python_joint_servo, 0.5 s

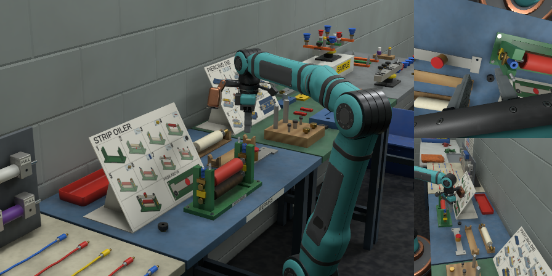R joints 44 -21 114 0 87 -54, 335 -265 1007, 0 -1 -100, -17 98 -1, 43. Base. Camera -169 1783 1724, 28 -90 -34, -95 -30 0
arm.servo_j([0.765, -0.367, 1.984, -0.004, 1.518, -0.939])
arm.gripper.move(0.043)
base.move(0.000, 0.000, 0.000)

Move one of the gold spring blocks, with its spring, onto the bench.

arm.servo_j([0.640, -0.445, 2.055, -0.004, 1.528, -0.388])
